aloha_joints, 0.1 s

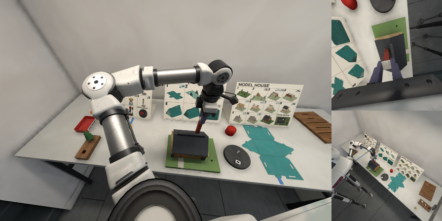R joints -24 108 76 119 67 93 10, 547 -253 264, -1 1 -100, -95 31 1, 22. Torso joints 676. Base. Camera 250 -17 651, 70 -15 -70, -21 -98 0
[-0.414, 1.891, 1.333, 2.071, 1.168, 1.623, 0.181, 0.20, 0.676, 0.000, 0.000, 0.000]

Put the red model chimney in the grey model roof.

[-0.414, 1.884, 1.344, 2.078, 1.178, 1.615, 0.179, 0.00, 0.676, 0.000, 0.000, 0.000]
